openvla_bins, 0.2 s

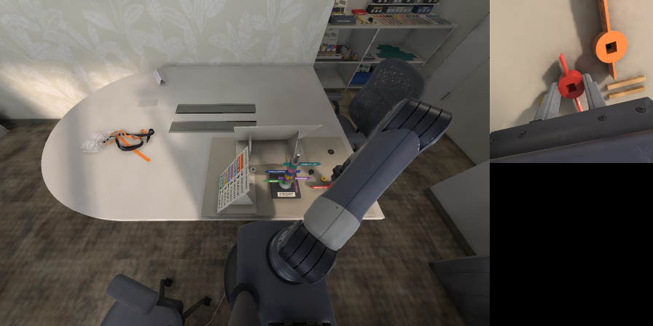R 464 121 856, 0 55 83, 0 83 -55, 36. Base. Head 0 56. Camera 818, 0 -56 -83

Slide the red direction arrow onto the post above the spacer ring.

130 117 112 128 130 131 0 128 128 128 128 128
